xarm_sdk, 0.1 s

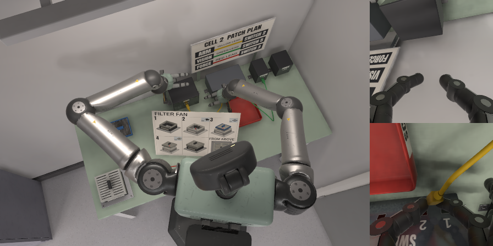R 632 22 53, 28 13 -95, -42 91 0, 8, tips 0 -12 143, 23 77 145, 0 13 145, -23 88 141. L 574 304 303, 53 2 -85, -15 99 -7, 21, tips 0 20 145, 23 -103 129, 0 -18 147, -23 -102 129. Base. Camera -82 80 1620, 32 8 -94, 14 -99 -3
right.set_servo_cartesian([632.1, 21.9, 52.7, 179.8, 18.0, -155.0])
right.set_gripper_position(52)
right.move_thumb(0.0, -12.4, 143.0)
right.move_index(23.0, 77.2, 144.8)
right.move_middle(0.0, 13.0, 145.1)
right.move_ring(-23.0, 87.9, 140.8)
left.set_servo_cartesian([573.8, 303.6, 303.4, -175.4, 31.5, -169.0])
left.set_gripper_position(141)
left.move_thumb(0.0, 20.4, 145.4)
left.move_index(23.0, -102.7, 129.0)
left.move_middle(0.0, -18.3, 146.7)
left.move_ring(-23.0, -101.9, 129.3)
base.move(0.0, 0.0, 0.0)

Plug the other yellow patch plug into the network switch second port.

right.set_servo_cartesian([632.1, 21.1, 59.6, 179.8, 17.9, -155.2])
right.set_gripper_position(0)
right.move_thumb(0.0, 6.6, 134.0)
right.move_index(23.0, 77.8, 144.7)
right.move_middle(0.0, -17.5, 127.6)
right.move_ring(-23.0, 89.9, 139.7)
left.set_servo_cartesian([573.5, 303.6, 303.5, -175.4, 31.6, -169.0])
left.set_gripper_position(147)
left.move_thumb(0.0, 20.3, 145.4)
left.move_index(23.0, -102.6, 128.9)
left.move_middle(0.0, -19.3, 146.7)
left.move_ring(-23.0, -101.4, 129.6)
